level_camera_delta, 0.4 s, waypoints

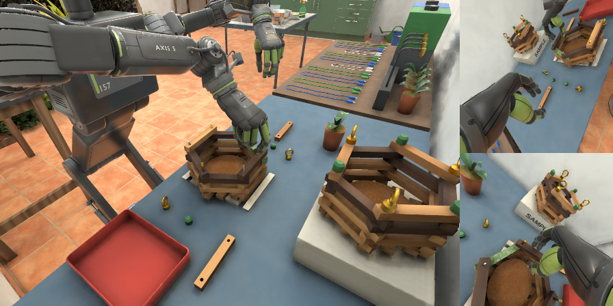R 38 350 476, -1 100 0, 83 0 -55, 34, tips 15 22 125, 24 71 126, 6 71 125, -10 40 66, -21 39 60. L 103 280 784, -1 100 -1, -37 1 93, 34, tips 15 -22 125, 24 -71 125, 6 -71 125, -10 -40 66, -21 -39 60. Base. Camera 482, -2 62 78, 100 3 0

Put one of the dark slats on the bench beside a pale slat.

R518531489500500500488t500506500i500493500m500495500r500500500l500500500 L501500500500500500499t500501500i500500500r500499499l500499499 B500500500
